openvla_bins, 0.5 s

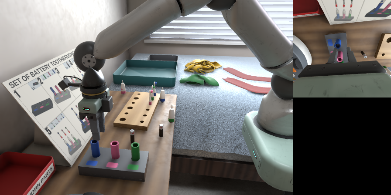R -140 101 630, 0 90 43, 16 -42 89, 30. Base. Camera 467, -1 -90 -43

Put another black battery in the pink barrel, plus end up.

183 110 183 128 128 128 69 128 128 128
